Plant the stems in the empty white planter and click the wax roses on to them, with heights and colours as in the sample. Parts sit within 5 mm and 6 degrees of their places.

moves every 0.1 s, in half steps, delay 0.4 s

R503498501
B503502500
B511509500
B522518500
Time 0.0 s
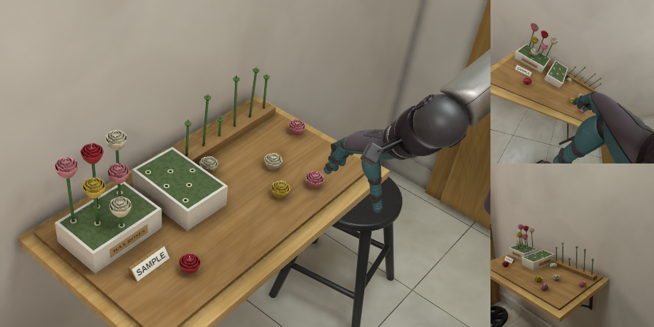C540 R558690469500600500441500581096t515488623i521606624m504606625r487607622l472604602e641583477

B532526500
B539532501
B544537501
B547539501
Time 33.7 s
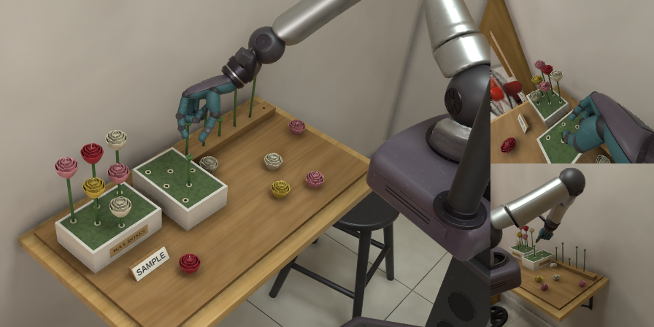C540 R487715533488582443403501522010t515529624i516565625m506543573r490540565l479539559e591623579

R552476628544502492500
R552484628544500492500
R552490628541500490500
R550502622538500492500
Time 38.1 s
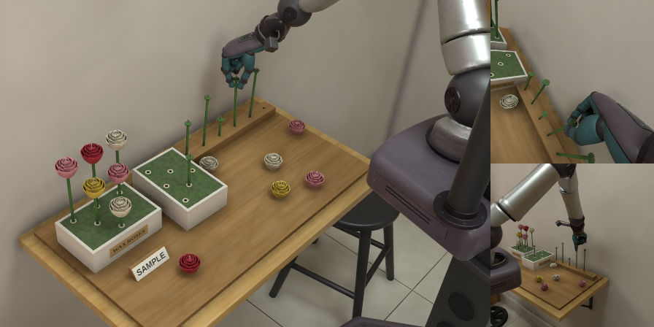C540 R508722590500600500403500523000t515538625i516556626m506544574r490540566l479539560e598609570

Rm500500497r500500497
Rm500500497r500500497l500500498
hold
Rm500500497r500501498l500501498
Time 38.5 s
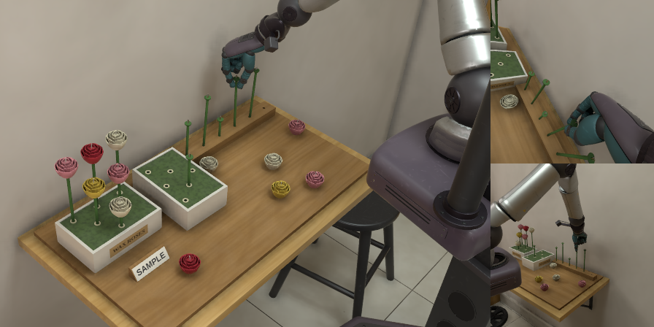C540 R508722590500600500403500523000t515539624i517555626m506544572r490540564l479539558e598609570

hold
Rt500504499i500496499m500500499
Rt500501500i500498500m500500501r500500501l500499501
Rt500499500i500501500m500500502r500499501
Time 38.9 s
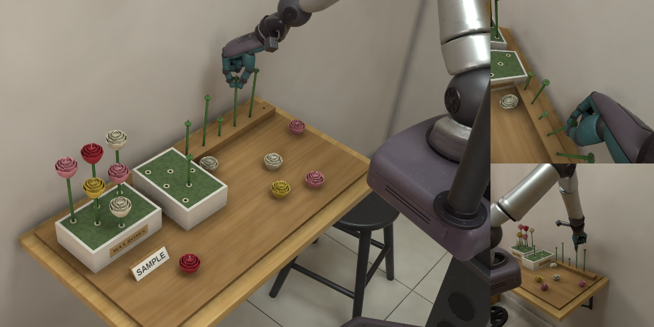C540 R508722590500600500403500523000t515539624i517555626m507544568r490540560l479539555e598609570

Rt500497500i500503500
Rt501495500i500505500
Rt500490500i499510500m500500502r500500502l500500502
Rt500492500
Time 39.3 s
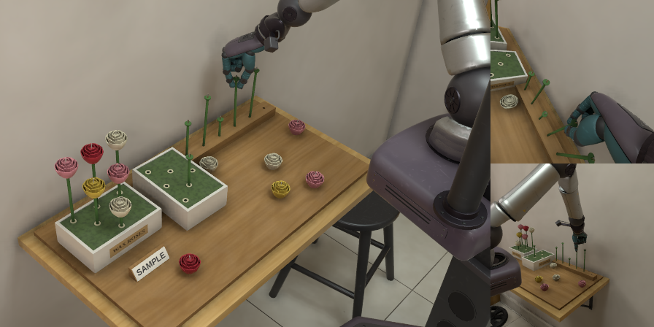C540 R508722590500600500403500523000t515538624i516556626m507544567r490540560l478540554e598609570

Rm500500502r500500502l501499502
Ri499501500m500500502r500500502l501500502
Rm500500502r500500502
Rm500500502r500500502l500500502
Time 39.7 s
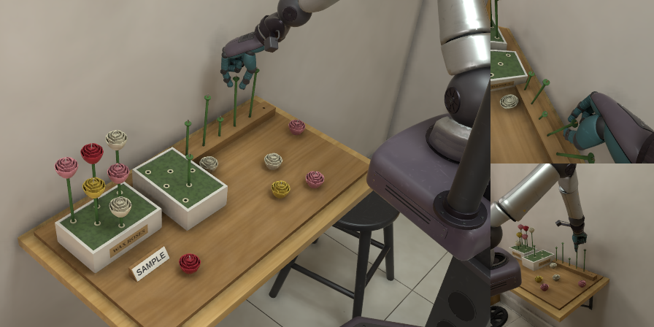C540 R508722590500600500403500523008t515530624i516563626m507544569r490540562l478539556e598609570

Rr500500502
Rm500500502l500500501
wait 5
R501498502
R497498503t500505500i501493500
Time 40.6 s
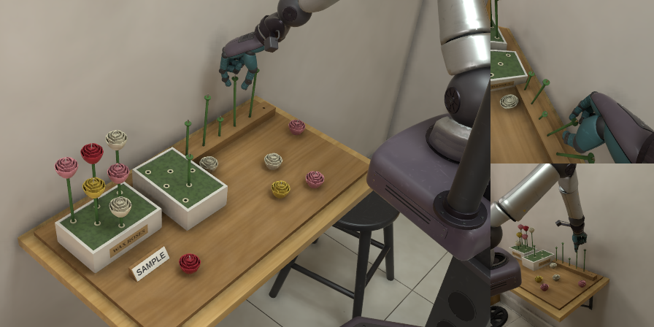C540 R508722590500600500403500523012t515527624i515566626m507544574r490540566l479539559e598609570

hold
R499498503t500505500i501493500
Rt500504500i501493500
Rt500504500i501493500
Rt500504500i501493499
Rt500505500
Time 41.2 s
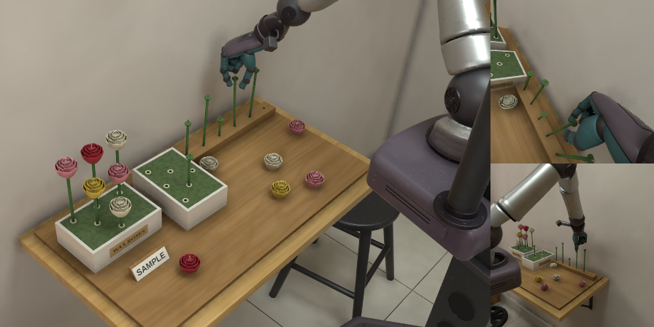C540 R508722591500600500403500523005t515532624i516560626m507544574r490540566l479539559e598609570

Rt500504499i500495499
Rt501507498i501493498m500499497r500501498l500501498
Rm500500497r500500497l501500497
Rt501507498i501494498m500500497l501500497
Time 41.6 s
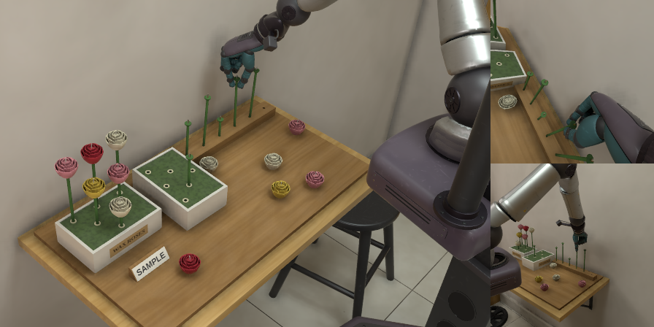C540 R508722591500600500403500523000t515534625i517553626m507544574r490540566l479539559e598609571

Rm500500497r500500497l501500498
hold
Ri501497499m500500497r500501498l500501498
hold
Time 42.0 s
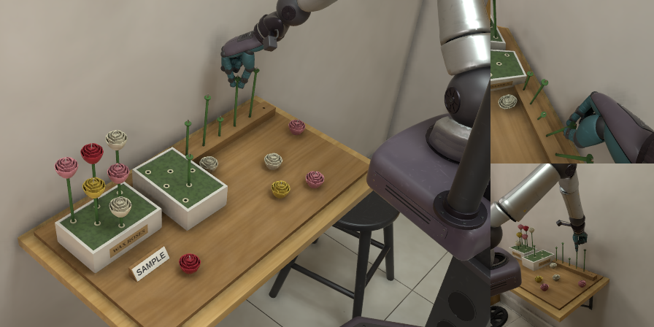C540 R508722591500600500403500523000t515534625i517552626m507544571r490540563l479539557e598609571

R502494499
R501480497t503509498i500497499m500500499r499501498l500501499
R501460497
R501436497
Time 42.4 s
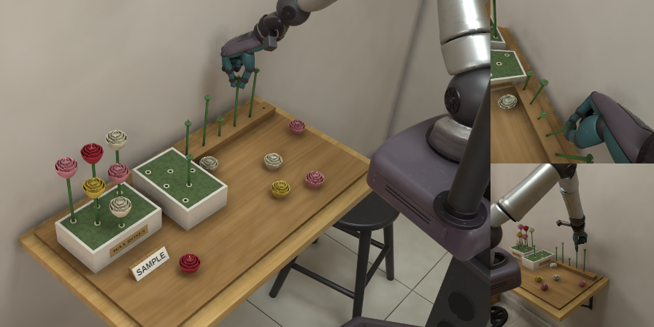C540 R508722591500600500403500523000t514532625i517550625m507544568r491540561l479540555e598609571

R503416497
R501390497
R500372494e548456464
R495360482e545452455
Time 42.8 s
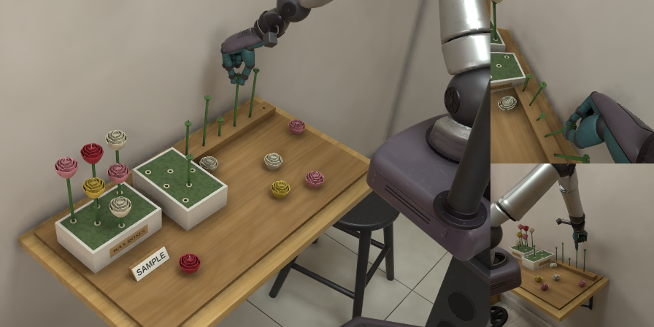C540 R508718591500600500403500523000t515533625i517551625m507544567r490541559l479541554e598608570

R488358468e534450448
R477368447500500500500e515450440
R465382426
R453408402
